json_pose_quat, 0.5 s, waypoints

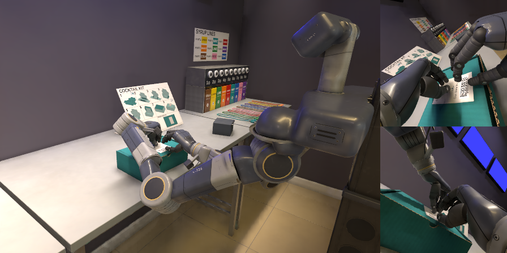R 556 110 990, 87 2 -49, 49 2 87, 14, tips 15 32 124, 21 61 125, 4 61 125, -12 62 121, -28 63 109. L 626 101 979, 17 -44 -88, -32 82 -47, 5, tips 16 -37 125, 21 -57 125, 4 -57 126, -12 -57 121, -27 -59 109. Base. Camera -102 743 1368, 61 -73 -31, -75 -66 4
{"right": {"position": [0.556, 0.110, 0.990], "rotation": [0.354, 0.600, 0.620, 0.361], "gripper": 0.014, "thumb": [0.015, 0.032, 0.124], "index": [0.021, 0.061, 0.125], "middle": [0.004, 0.061, 0.125], "ring": [-0.012, 0.062, 0.121], "little": [-0.028, 0.063, 0.109]}, "left": {"position": [0.626, 0.101, 0.979], "rotation": [0.043, -0.178, 0.954, -0.237], "gripper": 0.005, "thumb": [0.016, -0.037, 0.125], "index": [0.021, -0.057, 0.125], "middle": [0.004, -0.057, 0.126], "ring": [-0.012, -0.057, 0.121], "little": [-0.027, -0.059, 0.109]}, "base": [0.000, 0.000, 0.000]}

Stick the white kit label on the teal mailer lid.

{"right": {"position": [0.566, 0.116, 0.991], "rotation": [0.322, 0.621, 0.635, 0.328], "gripper": 0.008, "thumb": [0.015, 0.035, 0.124], "index": [0.021, 0.058, 0.125], "middle": [0.004, 0.059, 0.125], "ring": [-0.012, 0.059, 0.121], "little": [-0.028, 0.061, 0.109]}, "left": {"position": [0.641, 0.102, 0.984], "rotation": [0.044, -0.181, 0.955, -0.232], "gripper": 0.017, "thumb": [0.014, -0.025, 0.127], "index": [0.021, -0.056, 0.125], "middle": [0.004, -0.056, 0.125]}}
